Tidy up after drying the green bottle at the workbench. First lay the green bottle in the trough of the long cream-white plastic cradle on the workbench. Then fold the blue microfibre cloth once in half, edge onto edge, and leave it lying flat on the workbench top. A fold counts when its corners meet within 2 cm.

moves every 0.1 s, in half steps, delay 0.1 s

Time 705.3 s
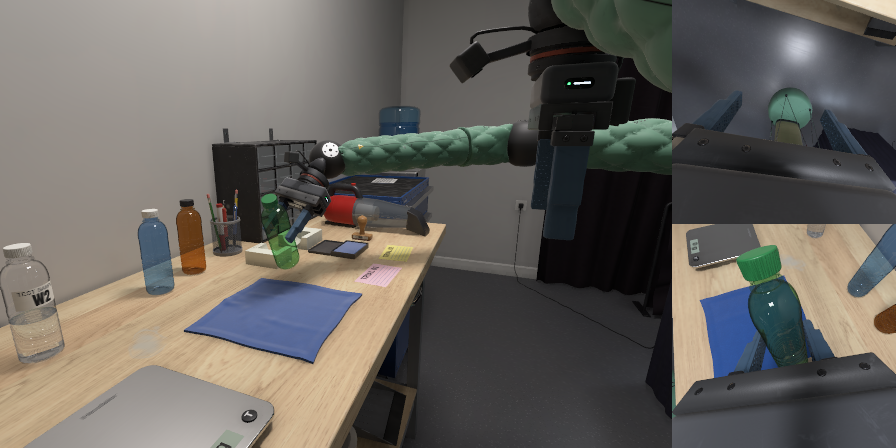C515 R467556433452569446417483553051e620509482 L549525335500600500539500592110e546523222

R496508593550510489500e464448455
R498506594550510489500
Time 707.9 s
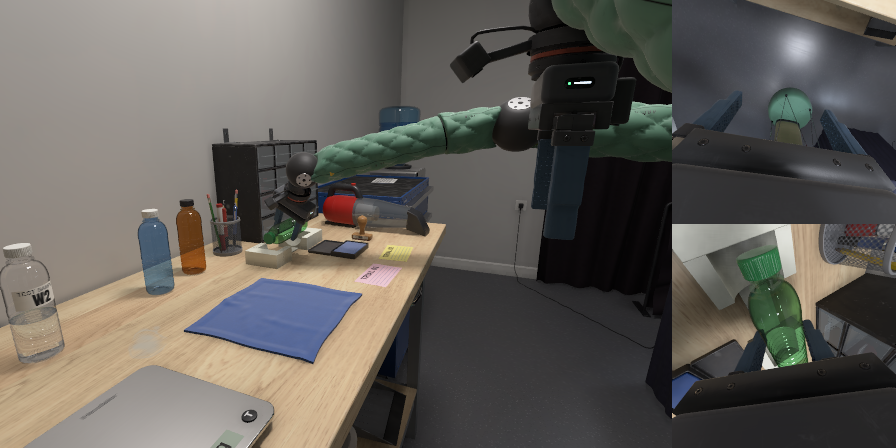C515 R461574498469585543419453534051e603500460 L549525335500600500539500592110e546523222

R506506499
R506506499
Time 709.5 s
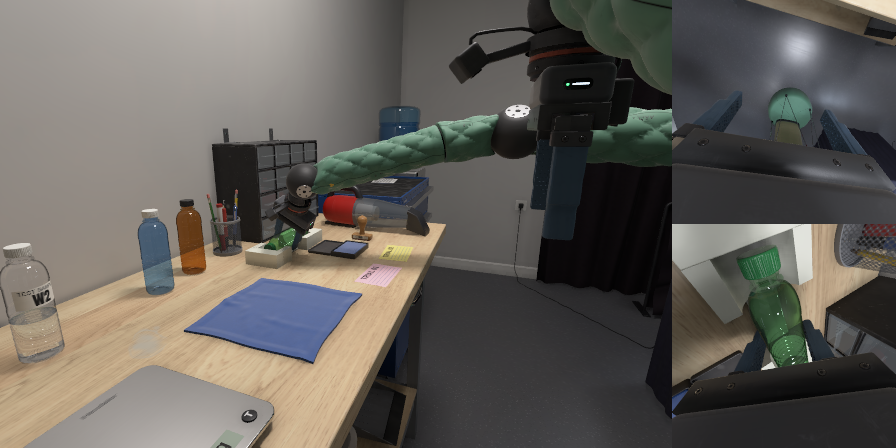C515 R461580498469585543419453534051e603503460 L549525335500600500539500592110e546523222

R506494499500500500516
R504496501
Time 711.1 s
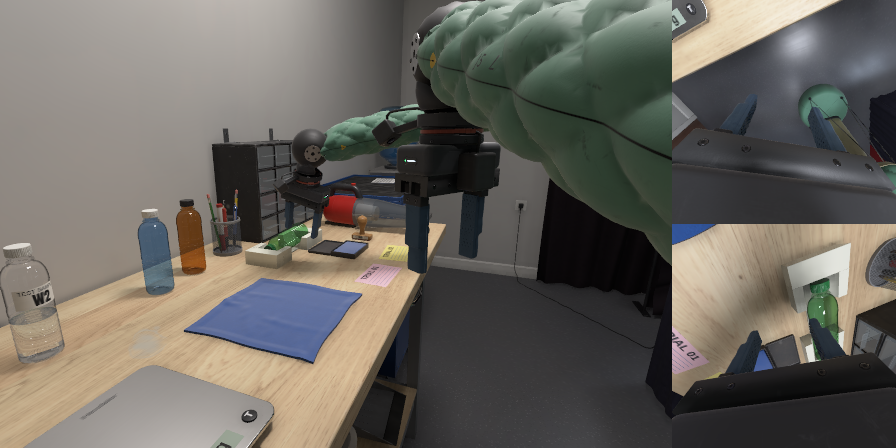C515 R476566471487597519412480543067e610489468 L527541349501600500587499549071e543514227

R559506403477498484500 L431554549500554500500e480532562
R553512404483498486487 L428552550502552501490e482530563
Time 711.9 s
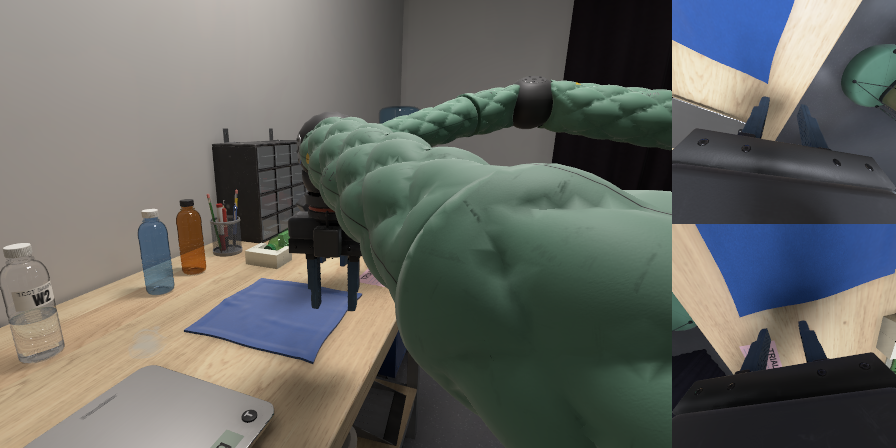C515 R497573433499600500408499540040e615487473 L495565368501600500598499478040e537521249

R532518446500498500500e484510484 L463560526500520503500
R522510464 L478544518500512503500
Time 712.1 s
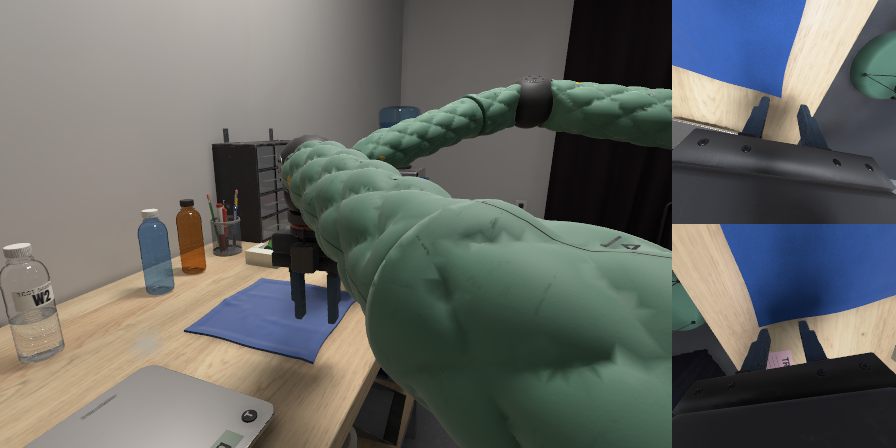C515 R501576426499600500408499539040e615487473 L489572372501600500594499467040e536524254

R514502480498498499500 L491522511
hold
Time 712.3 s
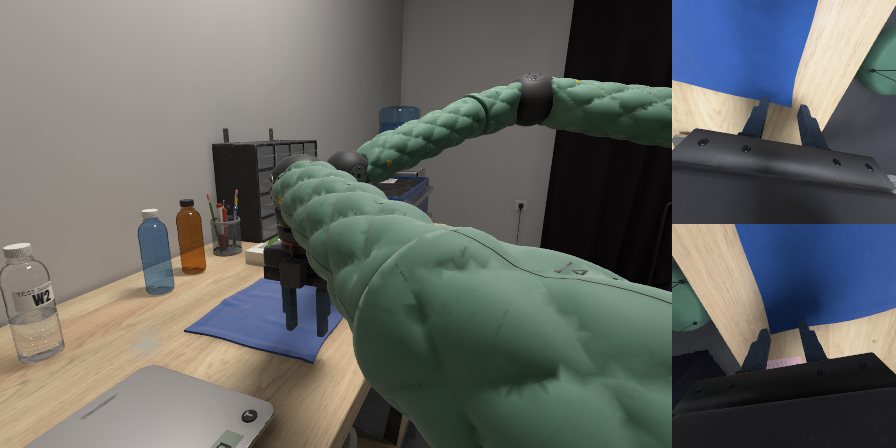C515 R503578421499600501408499538040e615485473 L486577374500600500593500463040e536526257

hold
hold
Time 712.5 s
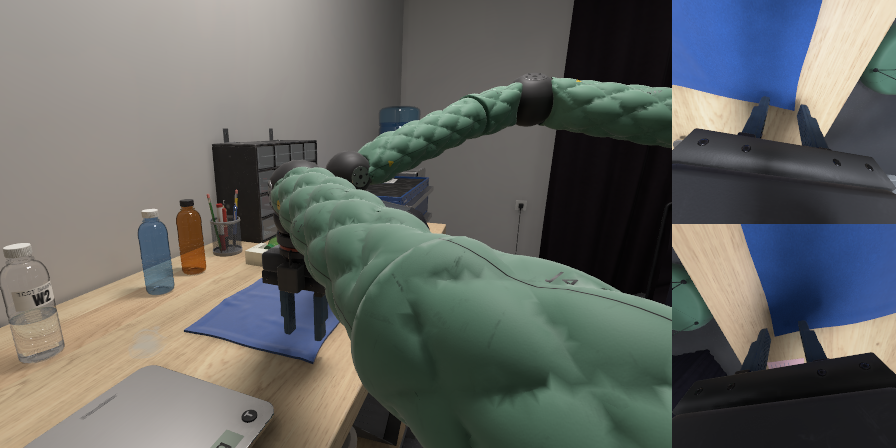C515 R504578421500600500408500538040e615486473 L486578374500600500592500462040e536527257

hold
hold
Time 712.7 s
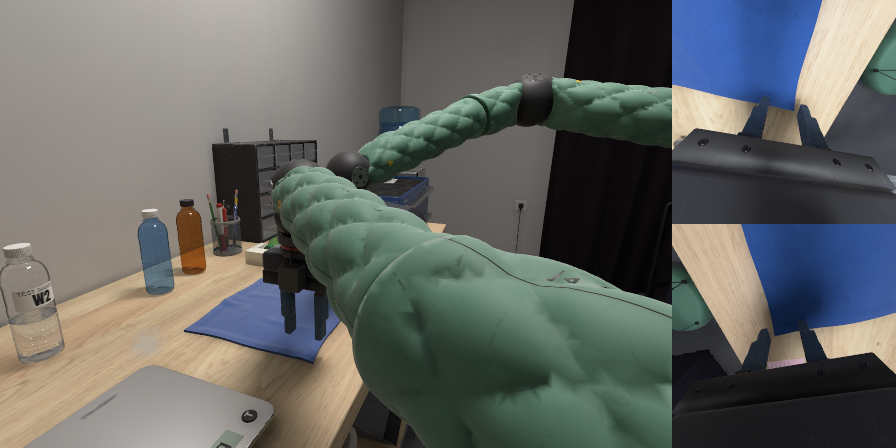C515 R504578421500600500408500538040e615486473 L486578374500600500593500462040e536527257

L504496501
R501498498 L506494499
hold
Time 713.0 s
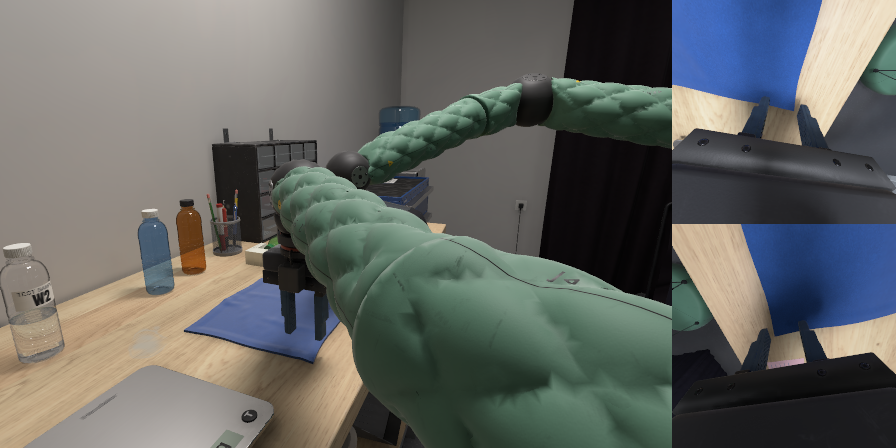C515 R504578421500600500408500538040e615486473 L486578374500600500593500462040e536527257

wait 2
R503498503 L503498503
R503502503 L503502503
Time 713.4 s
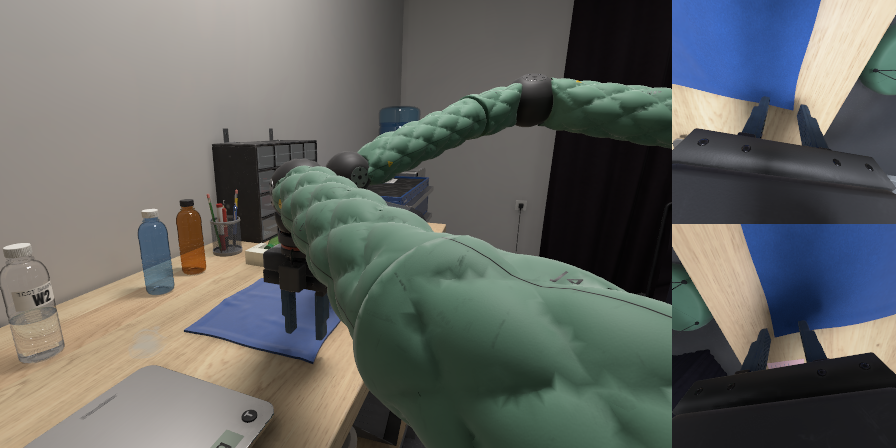C515 R504578420500600500407500538040e615486472 L486578374500600500593500462040e536526257

R503506503 L503506503
R504508501502498501500 L503508503
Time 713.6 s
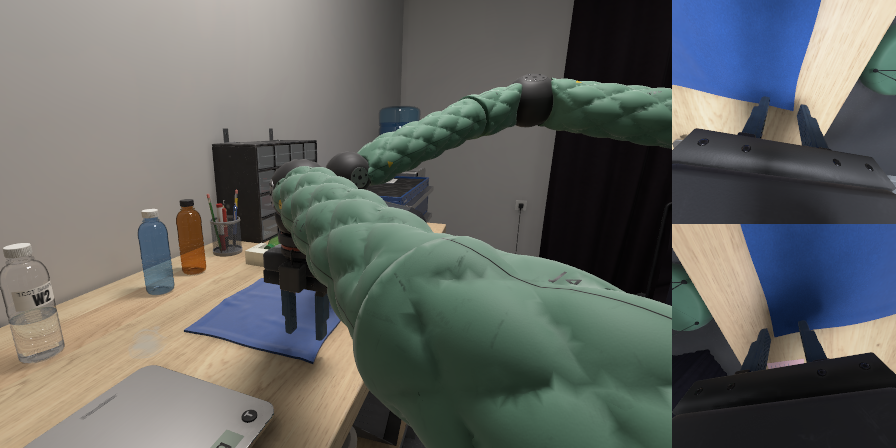C515 R504579421500600500408500538040e615486473 L486578374500600500593500462040e536527257

R504508501 L502508504
R504508501 L502508504500498500500
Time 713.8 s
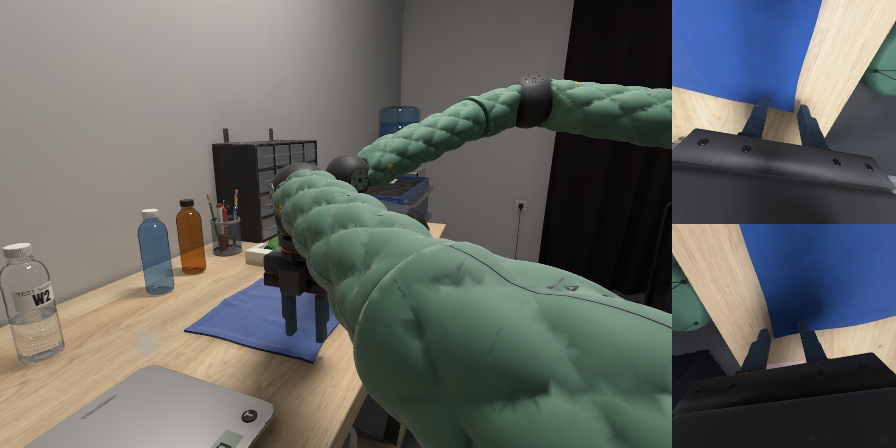C515 R504580421500600500407500538040e615487473 L486580374500600500593500462040e536527257

R504508501 L503508503
R504508501 L503508503
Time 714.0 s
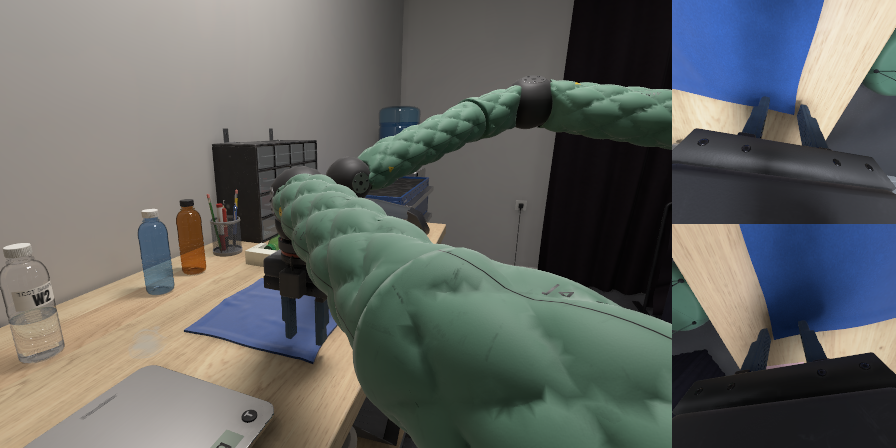C515 R504581421500600501407500537040e615487473 L486581375500600500593500463040e536528257

R504508501 L503508503
R503508503 L503508503
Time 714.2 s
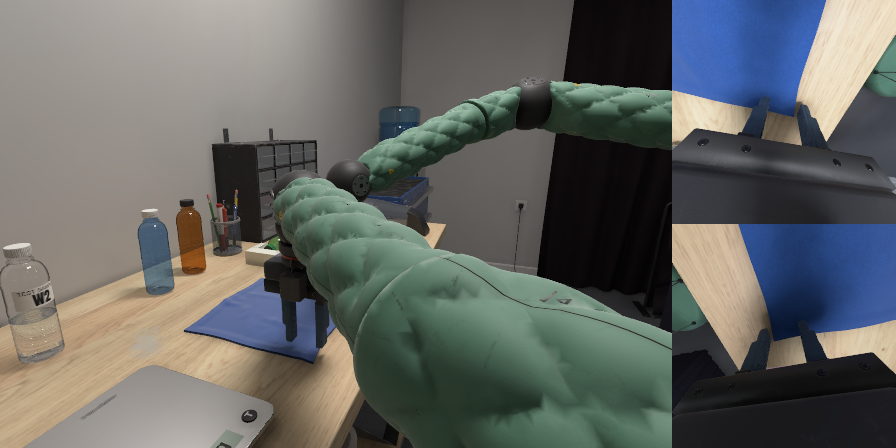C515 R504582421500600501407500537040e615488473 L486582375500600500593500463040e536529258

R503508503499498502500 L502510501
R503508500 L503510500
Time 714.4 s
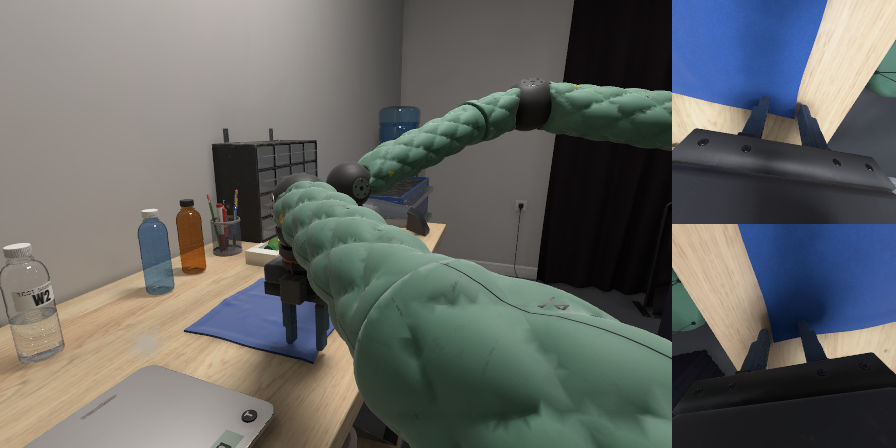C515 R504583421500600501407500537040e614488473 L486583375500600500593500463040e536529258

R503510500 L503510500
R503510500 L503508500
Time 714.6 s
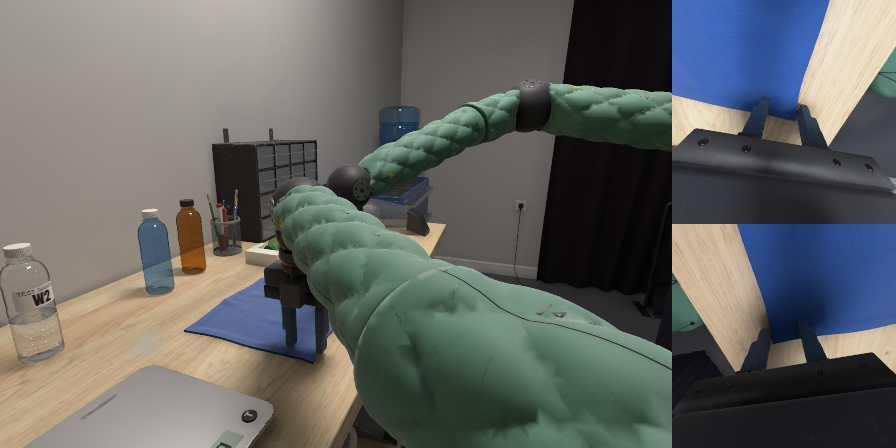C515 R504585421499600500407499536040e615489473 L486585375500600500593500463040e536530258

R503508500 L502508501
R504508501 L503508503
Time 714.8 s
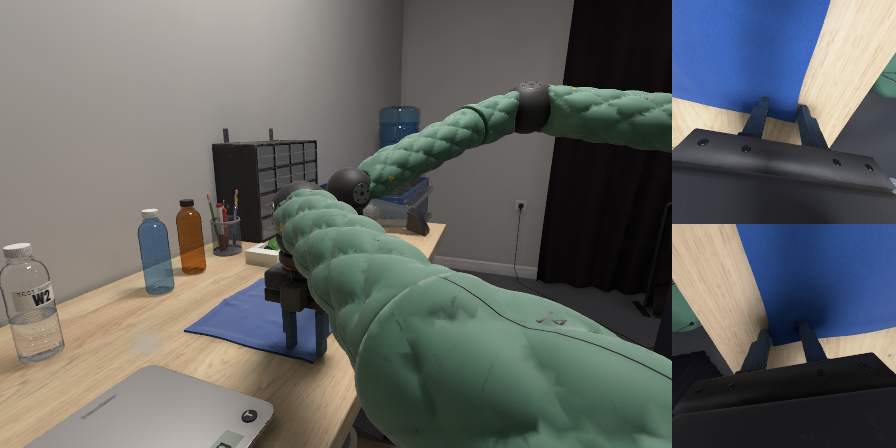C515 R504586421499600500407499536040e614490473 L486586375500600500593500463040e537531258

R503496503 L503496500
hold
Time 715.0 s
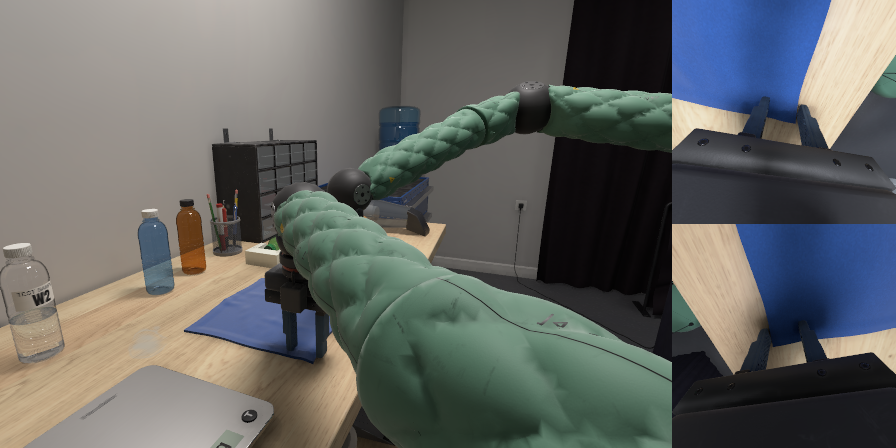C515 R504586421499600500407499536040e614490473 L486586375500600500593500463040e537531258

R502498501
hold
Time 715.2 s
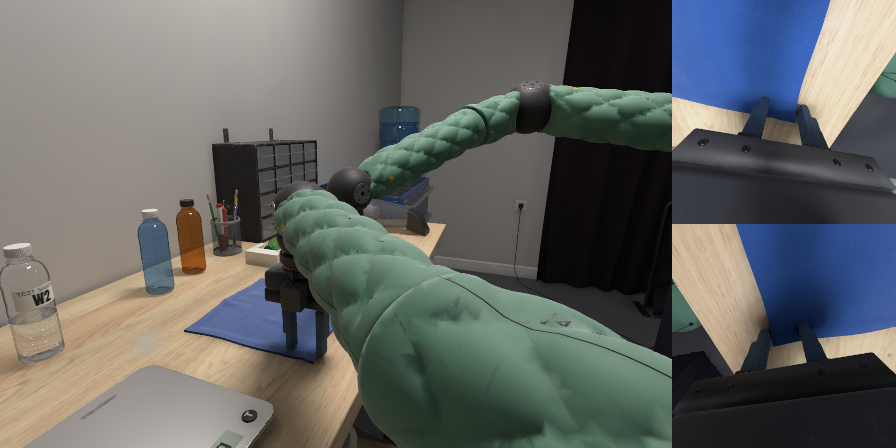C515 R504586421499600500407499536040e614490473 L486586375500600500593500463040e537531258

hold
hold
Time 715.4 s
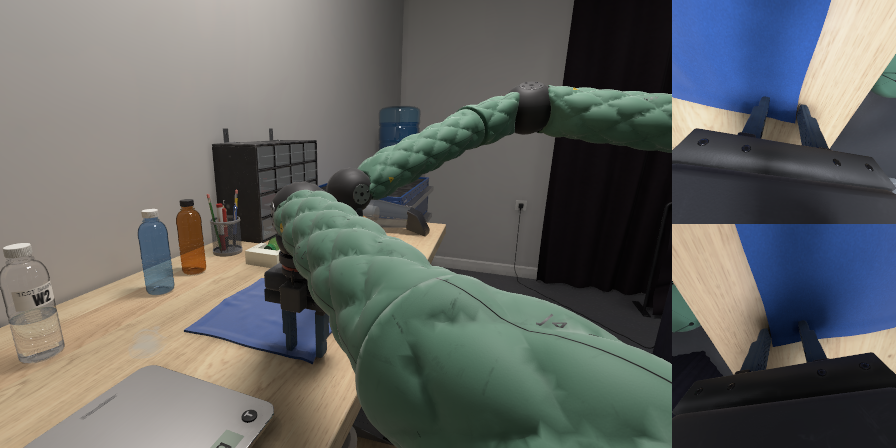C515 R504586421499600500407499536040e614490473 L486586375500600500593500463040e537531258

R504500501 L503500503
R504504501500500500495 L503502503500500500495
R502504501 L502502501
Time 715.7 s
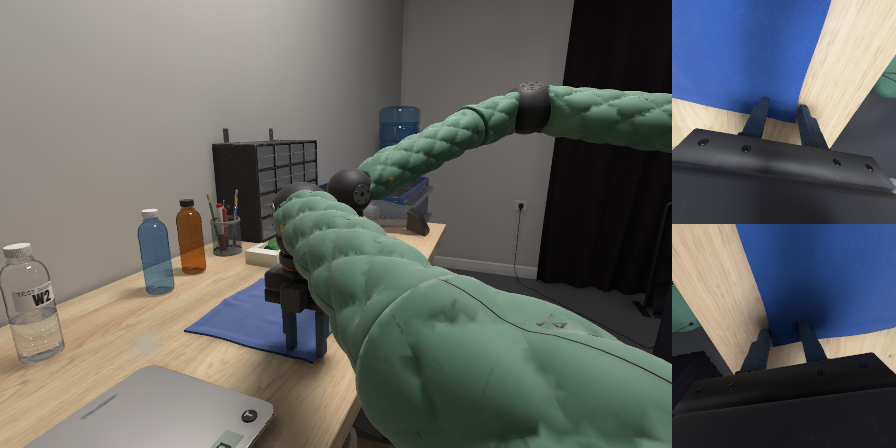C515 R504586421499600500407499536040e614490473 L486586375500600500593500463040e537531258

R500502503500500500490 L502502501498500499490
L500502503
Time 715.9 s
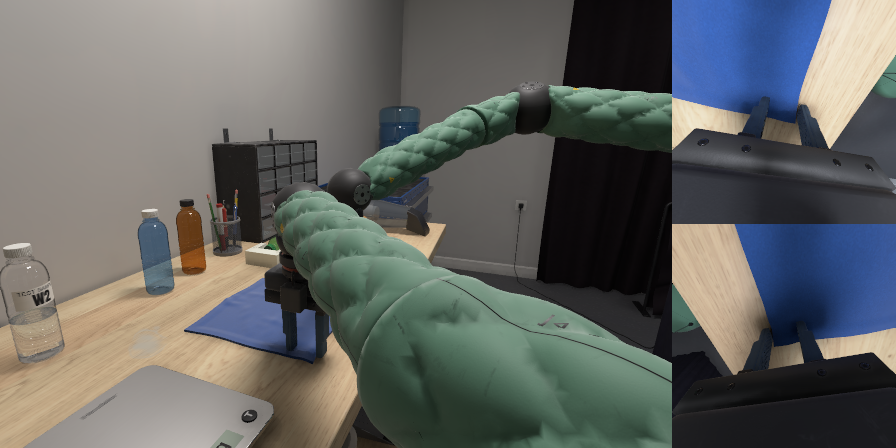C515 R504586421499600500407499536031e614490473 L486586375500600500593500463031e537531258

R500502503498500499496 L500502503501500498496
L500502503
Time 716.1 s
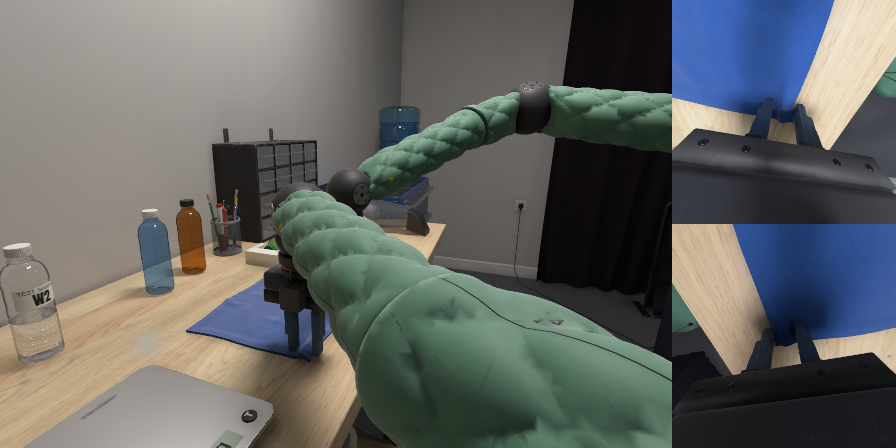C515 R504586421499600500407499536027e614490473 L486586375500600500593500463026e536531259

R499502502501502498496 L502502501500500500496
L500502503
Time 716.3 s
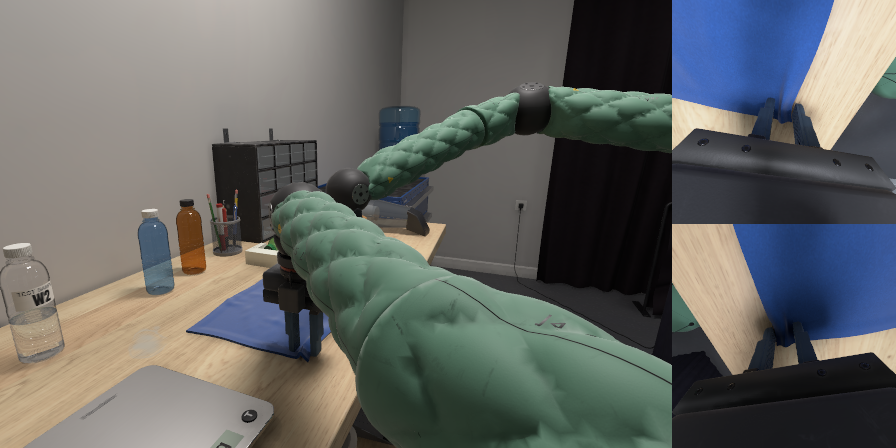C515 R504586421499600500407499536023e614491473 L486586375500600501593500463022e537531258

R500502503500500500496 L500502503498500499496
R500502503 L500502503
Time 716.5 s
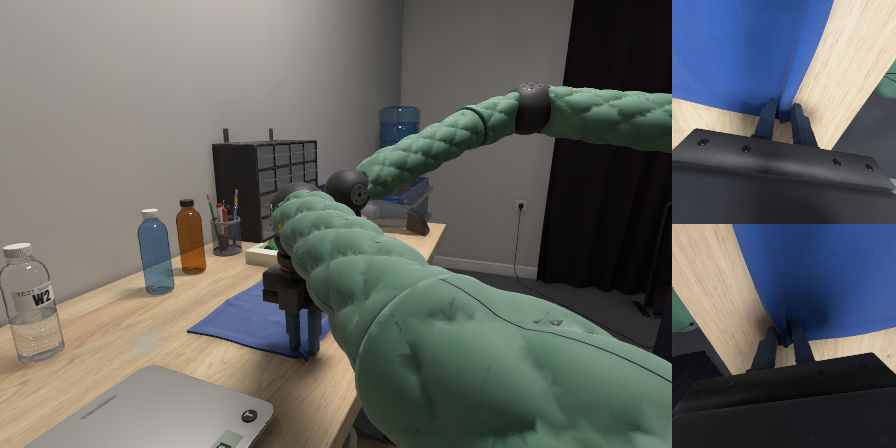C515 R503586421499600501407499537018e613491472 L485586375500600500593500463019e536531259

R500502503500500500495 L500502503500500500495
R500502503 L499502502
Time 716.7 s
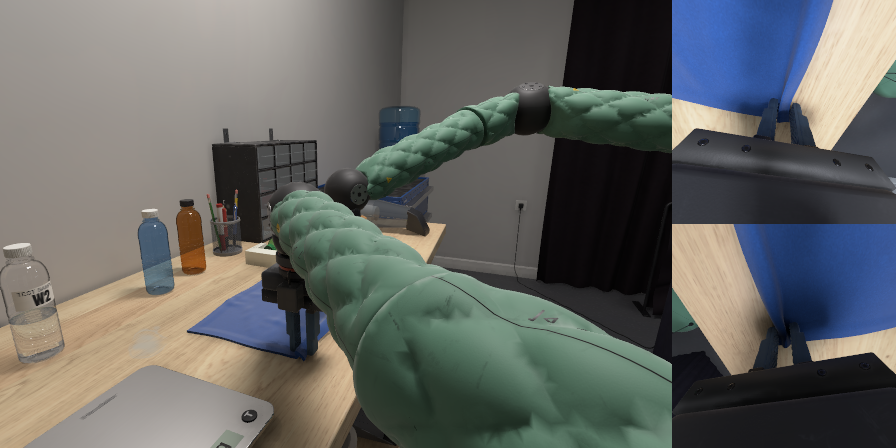C515 R503586421499600500407499537014e614491472 L485586375500600500593500463015e536531259

R500502503500500500497 L500502500500500500495
L499502502
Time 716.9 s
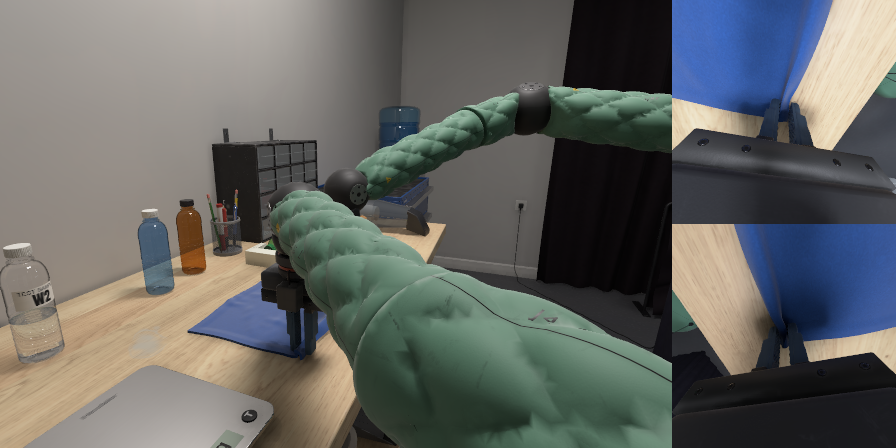C515 R503586421499600501407499537011e613491472 L485586375500600500593500463010e536531259

R500502503500500500497 L499502502500500500497
R497502503
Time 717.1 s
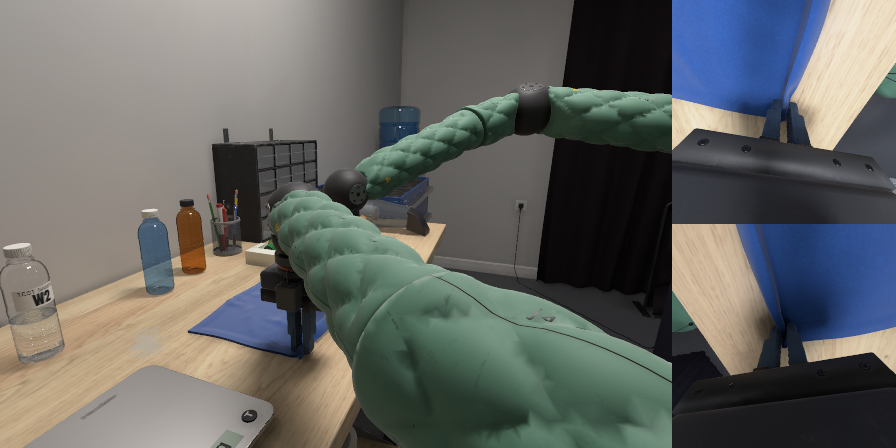C515 R502586421499600500407499537009e613491472 L484586376500600500593500463007e536531260

L500502500
R500502503 L499502502
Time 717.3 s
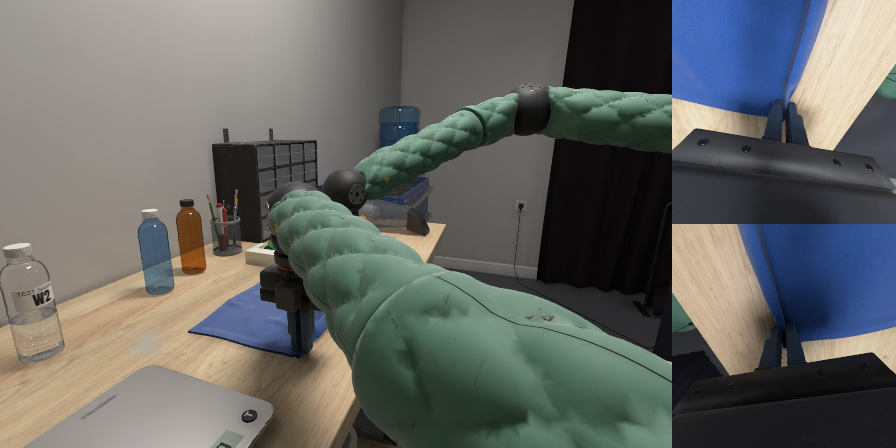C515 R502586422499600500407499537009e613491472 L484586376500600500593500463007e536531260

R499498504500500500497 L496498502
R492480506 L492480504500500500496
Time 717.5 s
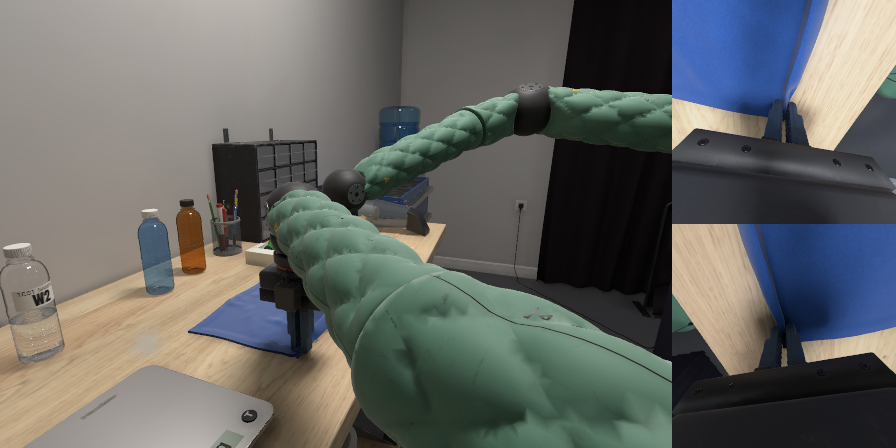C515 R502586422499600501407499537007e613491472 L484586376500600500593500463007e536531260

R485456509 L485456506
R477434512498502499500 L475436511500500500503
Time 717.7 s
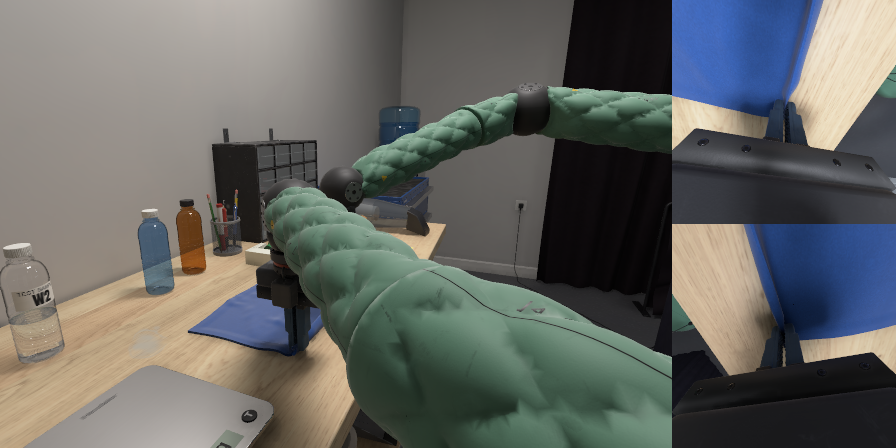C515 R500584422500600500407500536006e613491471 L483584376501600500593499463005e536531260

R470428514 L469428516
R477450512 L477450512
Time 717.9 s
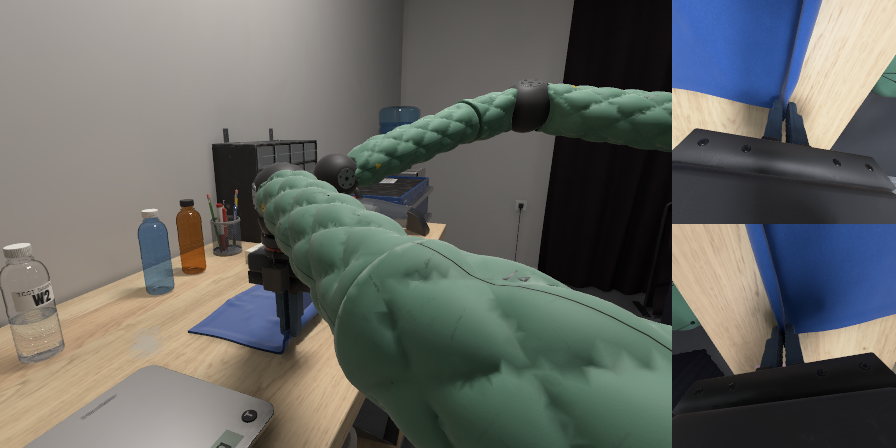C515 R497577423500600500407500537006e612489471 L479577377501600500593499463006e536528262

L493480505499500502500
R502498501502500501500
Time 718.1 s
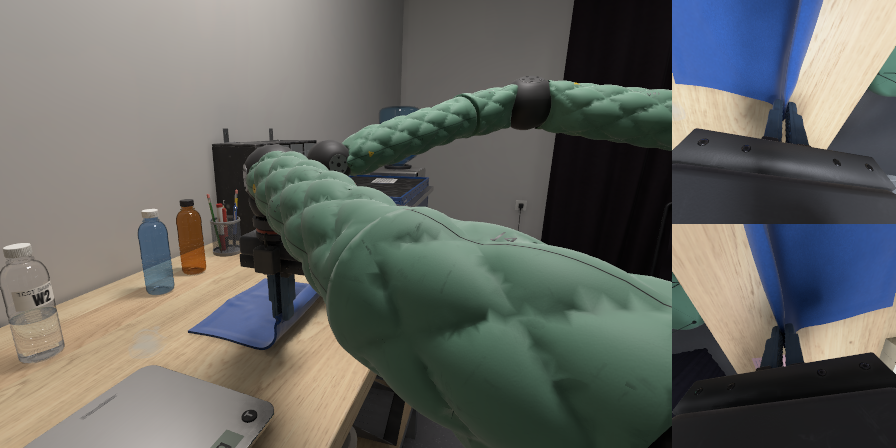C515 R495573424500600500407501537006e612487469 L477573378501600500593499463006e535525265

hold
hold
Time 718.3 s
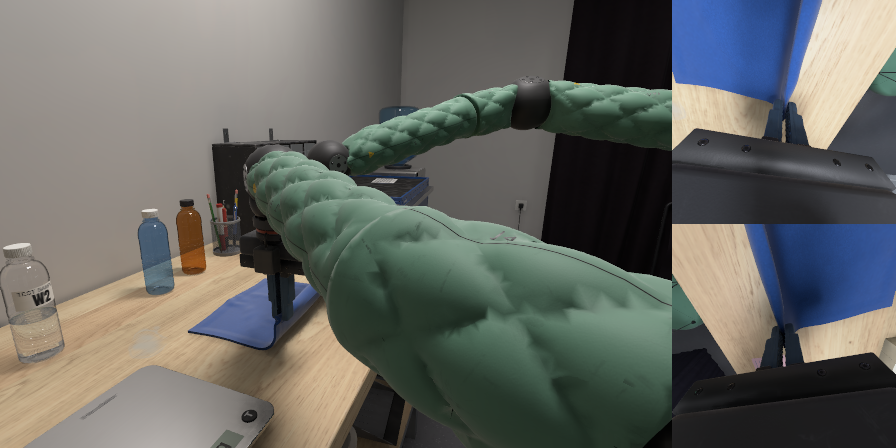C515 R495573424500600500407500537006e612487469 L477573378500600500593500463006e535525265

R485490509500500503500 L485490509
R465482518502500504500 L463482516
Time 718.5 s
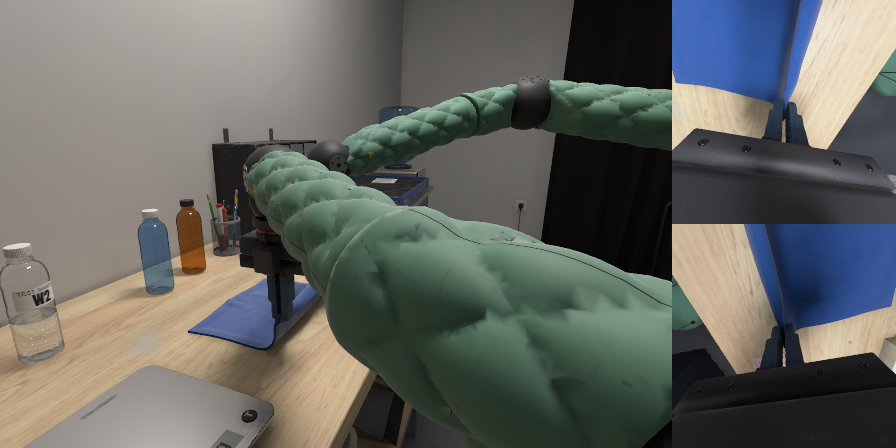C515 R495573424500600500407500537006e612487469 L477573378500600500593500463006e535525265

R444476527502500507500 L444474527
R436478530504500508500 L437476529
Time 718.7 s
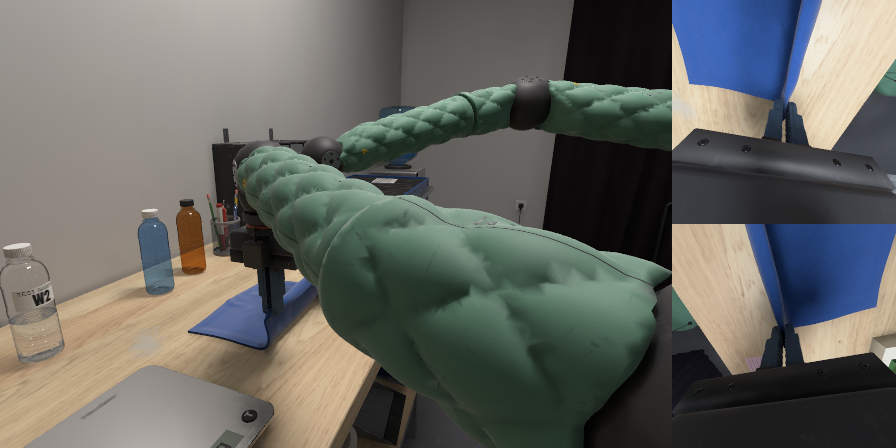C515 R490571426498600501407498537006e610488467 L472571380501600500593499463006e535524269

R433488531504500511500 L436488530
R437504529504500511500 L439506527
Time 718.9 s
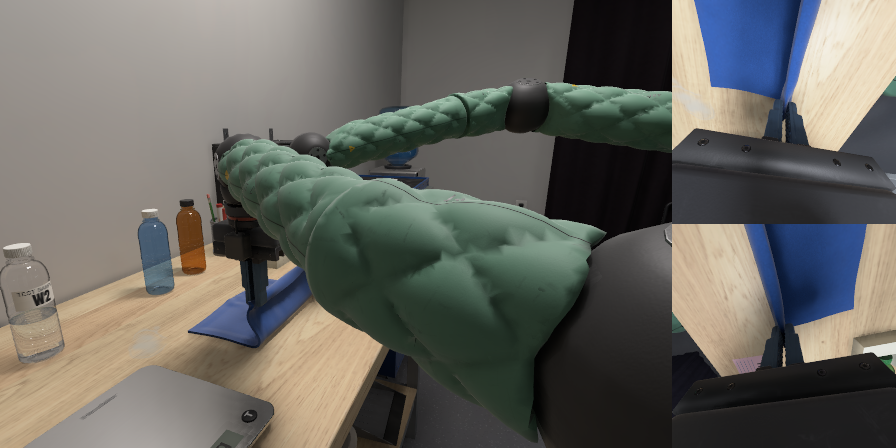C515 R482569430496600502407495537006e607489463 L464569384501600500593499463006e534523276

R446520525505500509500 L444522524e509504593
R453532523504500508500 L451532522
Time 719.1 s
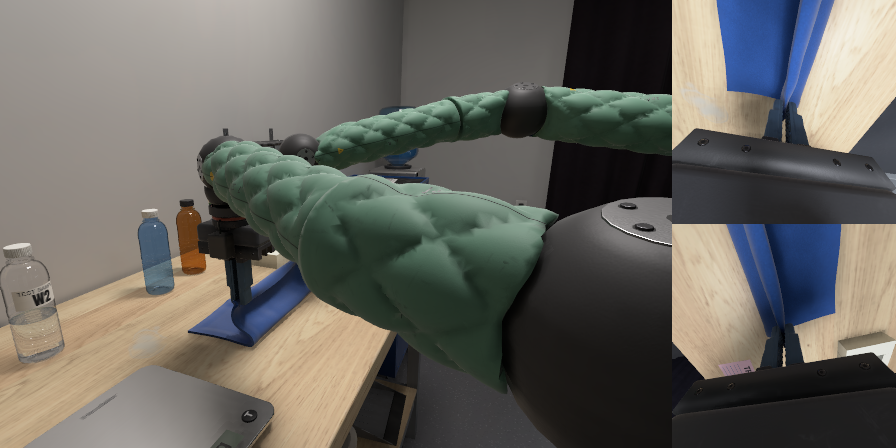C515 R475571432492600503407492537006e604492460 L458571386501600500593499463006e535522283

R460534517502500507500 L460534517
R465532518502500507500 L466532516
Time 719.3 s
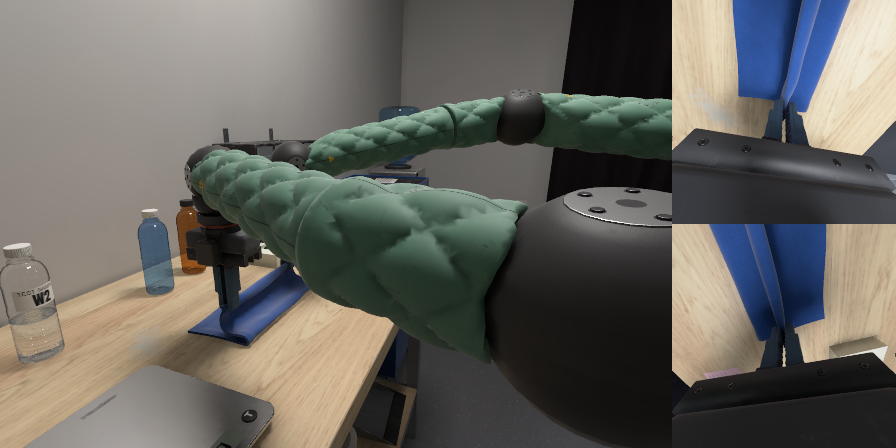C515 R470575434490599504408489537006e601495456 L452575388501600500593499463006e535522289

R470528514 L470528514
R477522512502500504500 L477524512
